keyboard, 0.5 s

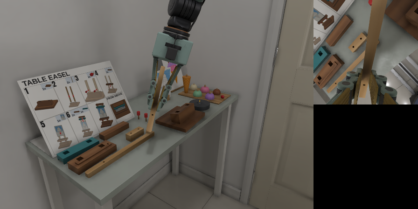R -11 310 751, -29 95 -9, 96 29 -4, 17. Camera 486, -1 39 92, 100 2 0

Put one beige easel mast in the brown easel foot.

> d33 r20 w54 i12 q11 j2 x17
